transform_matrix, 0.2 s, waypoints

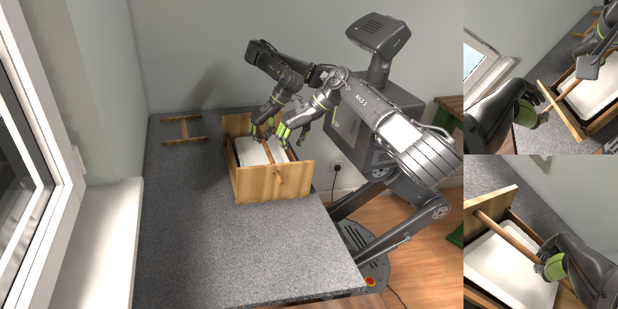R 367 -69 134, -6 -3 -100, 100 3 -6, 10, tips 15 35 123, 21 60 125, 4 60 124, -12 57 121, -28 59 109. L 341 115 235, 0 0 -100, -97 26 0, 21, tips 15 -29 125, 21 -65 125, 4 -64 125, -12 -65 121, -27 -67 109. Base. Camera 691 840 763, -18 -79 -59, -97 23 -1
right matrix: -0.029 0.998 -0.063 0.367 0.999 0.027 -0.027 -0.069 -0.025 -0.064 -0.998 0.134; gripper: 0.010; thumb: 0.015 0.035 0.123; index: 0.021 0.060 0.125; middle: 0.004 0.060 0.124; ring: -0.012 0.057 0.121; little: -0.028 0.059 0.109
left matrix: -0.255 -0.967 0.004 0.341 -0.967 0.255 0.003 0.115 -0.004 -0.003 -1.000 0.235; gripper: 0.021; thumb: 0.015 -0.029 0.125; index: 0.021 -0.065 0.125; middle: 0.004 -0.064 0.125; ring: -0.012 -0.065 0.121; little: -0.027 -0.067 0.109
base: 0.000 0.000 0.000

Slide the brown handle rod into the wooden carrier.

right matrix: -0.031 0.998 -0.061 0.368 0.999 0.030 -0.021 -0.071 -0.019 -0.062 -0.998 0.133; gripper: 0.000; thumb: 0.016 0.064 0.110; index: 0.020 0.041 0.117; middle: 0.005 0.050 0.121; ring: -0.011 0.054 0.120; little: -0.028 0.057 0.109
left matrix: -0.255 -0.967 0.004 0.341 -0.967 0.255 0.004 0.115 -0.005 -0.003 -1.000 0.235; middle: 0.004 -0.065 0.125
